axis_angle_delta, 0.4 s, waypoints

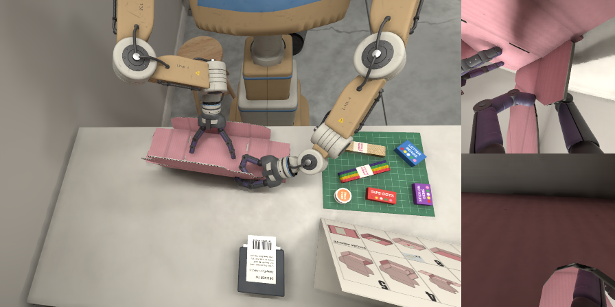R 391 -178 815, 68 -7 -73, 10 99 0, 126, tips 0 -75 146, 0 74 147. L 486 -77 848, 11 -87 -47, 89 30 -34, 0, tips 0 -1 146, 0 -11 108. Base. Camera 659 20 1573, -33 -16 -93, -8 99 -15

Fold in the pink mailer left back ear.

right position: -0.2 0.0 -1.0; rotation: -0.07 0.99 -0.16 0.8; gripper: 11.8; thumb: 0.0 0.9 0.3; index: 0.0 -0.5 0.2
left position: -0.6 0.0 0.0; rotation: 0.10 -0.84 -0.53 14.5; thumb: 0.0 -0.8 -0.5; index: 0.0 0.0 0.0
base: 0.0 0.0 0.0
